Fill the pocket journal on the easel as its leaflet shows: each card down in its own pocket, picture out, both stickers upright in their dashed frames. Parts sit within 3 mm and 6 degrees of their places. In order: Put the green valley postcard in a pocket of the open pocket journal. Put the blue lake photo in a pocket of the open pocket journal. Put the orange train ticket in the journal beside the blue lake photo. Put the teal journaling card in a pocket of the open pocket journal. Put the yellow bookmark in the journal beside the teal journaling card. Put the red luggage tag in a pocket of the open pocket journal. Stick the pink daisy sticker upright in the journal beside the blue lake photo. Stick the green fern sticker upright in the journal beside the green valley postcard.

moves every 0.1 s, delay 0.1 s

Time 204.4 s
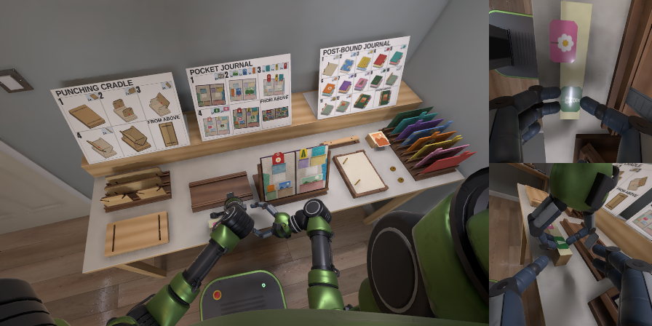C558 R508703316411529535519452586065t500458645i512541647m488540646e547652231 L490711318499600505480495598025t500521629i512479631m488480631e439655231

Li500503498
Lt500498499i500504498
Li500503499
Lt500499500
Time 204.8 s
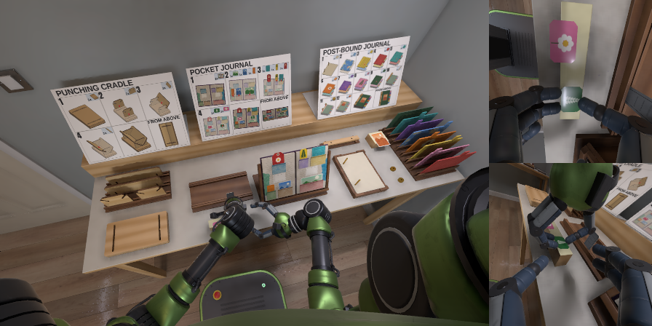C558 R508703316411529535519452586065t500458645i512541647m488540646e547652231 L490711318499600505480495598021t500518628i512480630m488481630e439655231

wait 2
L500500500
L500499499
hold
L500498500
L500497500t500499500
hold
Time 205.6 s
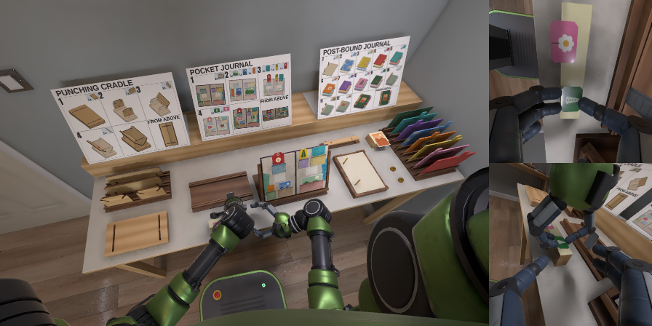C558 R508703316411529535519452586065t500458645i512541647m488540646e547652230 L490711317499600505480495598021t500518628i512480630m488481630e439655231

L500496500t500498499i500503499m500503499
Li500504499
L499496500
L499497500t500499500
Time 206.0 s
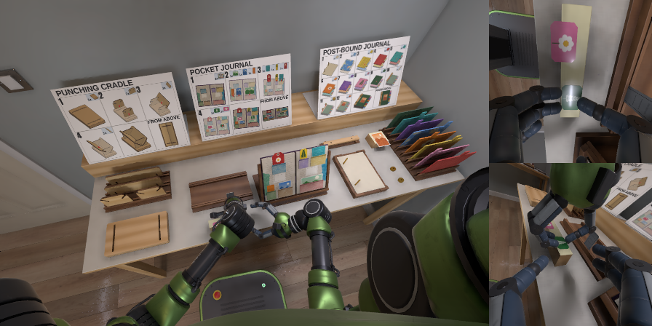C558 R508703316411529535519452586065t500458645i512541647m488540646e547652230 L490710317499600505480495598018t500517627i512481631m488483629e440655231

L499497500t500499500i500503499m500502500
L500497499t500498500
Lt500502502i500499501m500499501
Lt500500501i500501500m500500501
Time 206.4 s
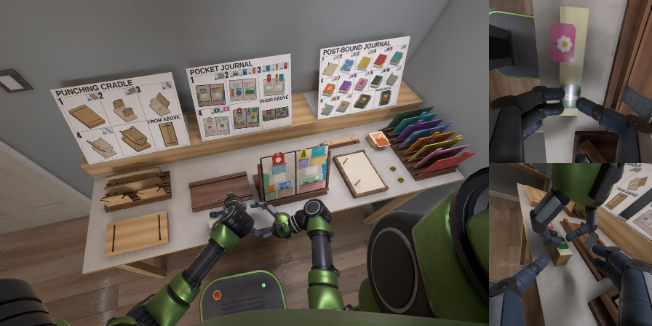C558 R508703316411529535519452586065t500458645i512541647m488540646e547652230 L490709318499600505480495598014t500515627i512485629m488485629e440655231

Lt500502502i500500501m500499501
Lt500501501i500500501
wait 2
R499499499498500501500t500503500i500498500m500498500 L500495499498499500500t500504500i500495500m500496500
R497499500496501501500t500506500i500495500m500495500 L500490499496499499500
R495499500493503503500t500505500 L500485500493498498500t500510500i500490500m500490500
